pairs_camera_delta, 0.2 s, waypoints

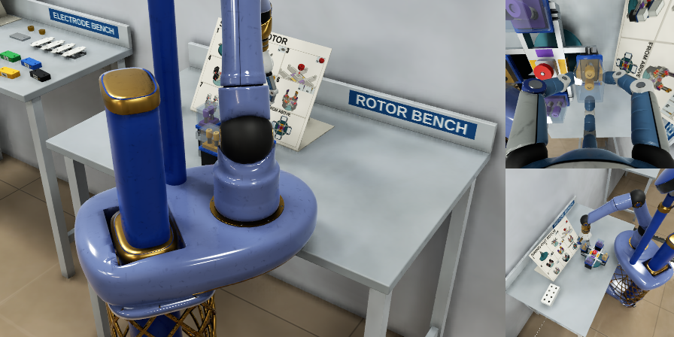R 11 -183 1749, 0 84 54, 93 -20 32, 43, tips 0 -30 146, 26 14 146, -25 15 145. Base. Camera 943, -1 -85 -53

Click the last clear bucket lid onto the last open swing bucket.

position x=+0 y=+3 z=+1 grip=-15 thumb thumb_x=+0 thumb_y=+14 thumb_z=-5 index index_x=-19 index_y=-12 index_z=-8 middle middle_x=+17 middle_y=-10 middle_z=-7 | base forward=+0 left=+0 turn_left=+0.0
